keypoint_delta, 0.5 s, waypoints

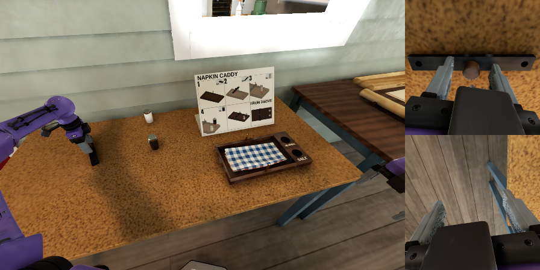R 503 432 188, -1 100 0, -26 -1 97, 94. L -530 541 477, 0 100 0, 43 0 -90, 58. Base. Camera 573, 0 70 71, 100 0 0

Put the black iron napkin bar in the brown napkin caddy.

R500500500 L501500499477501548520500457 B500500499
